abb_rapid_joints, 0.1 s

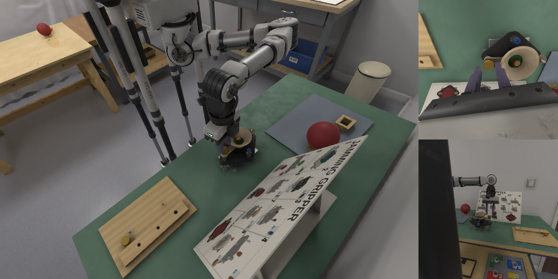R joints -40 97 81 123 79 94 85, 608 -152 125, 0 1 -100, -19 98 1, 31. Torso joints 625. Base. Camera 887 -409 618, -51 38 -77, 67 73 -9
MoveAbsJ [-39.6,97.4,80.5,122.8,78.9,94.3,84.9], vmax, fine, tool0;
g_MoveTo 30.7;
Set_torso [624.9];
Set_base [0.0,0.0,0.0];

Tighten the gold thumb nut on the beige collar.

MoveAbsJ [-40.2,99.5,81.7,122.8,77.6,91.8,57.1], vmax, fine, tool0;
Set_base [-0.1,-0.2,0.0];
